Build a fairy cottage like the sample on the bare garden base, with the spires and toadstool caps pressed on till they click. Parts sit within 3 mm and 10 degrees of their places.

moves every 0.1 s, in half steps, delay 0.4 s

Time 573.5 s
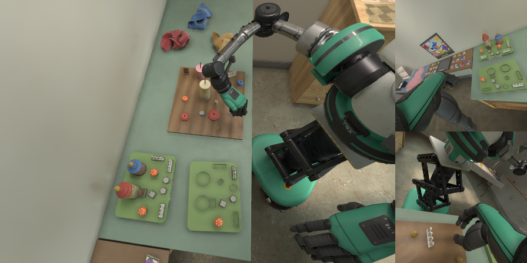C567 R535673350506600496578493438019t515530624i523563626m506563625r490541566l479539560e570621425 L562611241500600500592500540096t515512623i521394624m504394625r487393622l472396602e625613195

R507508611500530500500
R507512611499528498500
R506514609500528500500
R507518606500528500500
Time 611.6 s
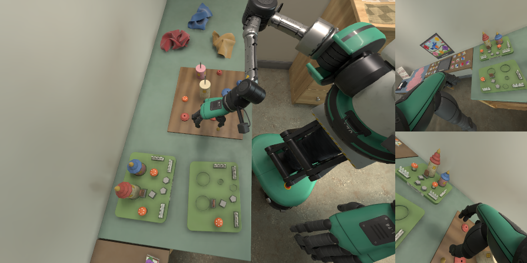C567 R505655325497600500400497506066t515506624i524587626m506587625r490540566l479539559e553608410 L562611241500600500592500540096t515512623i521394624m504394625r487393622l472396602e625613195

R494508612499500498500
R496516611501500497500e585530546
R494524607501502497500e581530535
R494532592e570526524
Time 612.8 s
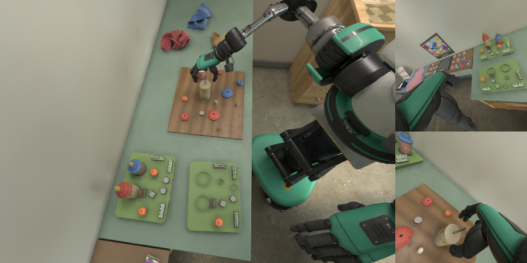C567 R502666380500600500400500507066t515506624i524587626m506587625r490540566l479539559e592621435 L562611241500600500592500540096t515512623i521394624m504394625r487393622l472396602e625613195

hold
R502500499
R502508499
R500516500
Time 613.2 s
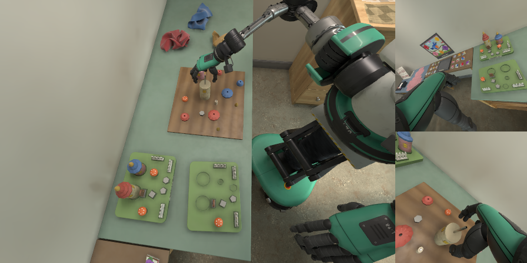C567 R502667380500600500400501507066t515506624i524587626m506587625r490540566l479539559e591621435 L562611241500600500592500540096t515512623i521394624m504394625r487393622l472396602e625613195

R500528500
R502534499500502500500
R502532499
R500524500t500504500i500499500m500497500
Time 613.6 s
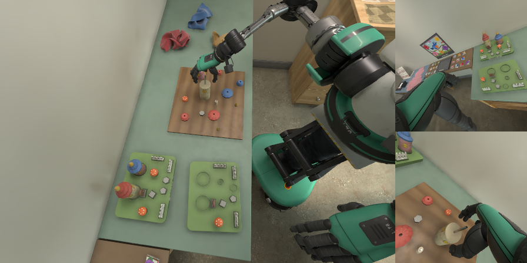C567 R502668380500600500400500507066t515506624i524587626m506587625r490540566l479539559e592621435 L562611241500600500592500540096t515512623i521394624m504394625r487393622l472396602e625613195

R500514500t500506500i500497500m500495500
R500506500t500506500m500495500
Rt500505500i500496500m500495500
Rt500504500i500496500m500495500
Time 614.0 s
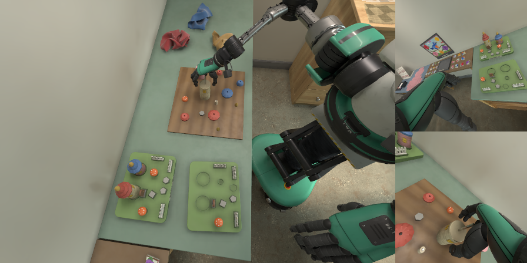C567 R502674380500600500400500508066t515507624i524587626m506587625r490540566l479539559e591621435 L562611241500600500592500540096t515512623i521394624m504394625r487393622l472396602e625613195

Rt500504500i500496500m500495500
Rt500504500i500496500m500495500
Rt500499500i500495500m500498500
Ri500495500m500500499
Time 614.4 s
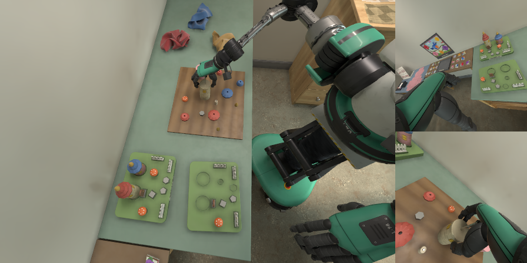C567 R502676380500600500400500508054t515513624i524583626m506580625r490540566l479539559e591621435 L562611241500600500592500540096t515512623i521394624m504394625r487393622l472396602e625613195

Ri500494500
R502500499t500505500i500499500m500498500
R502498499t501513499i500497499m500494499r500500498l500500498
R500490500t501519497i499494498m500492498r500500497
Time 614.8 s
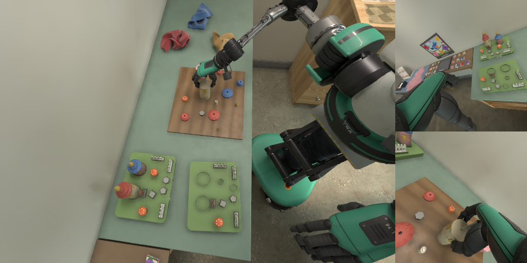C567 R502675380500600500400500508049t515514624i524578626m506577626r490540566l479539559e591621435 L562611241500600500592500540096t515512623i521394624m504394625r487393622l472396602e625613195

R496480500t501518497i499491498m500491498r500500497l501500497
R490466487500496500500t501518497i499490499m500490498r500500497
R486456467500494500500r500500497l501501498
R476454441500488500500r500500497l500500498
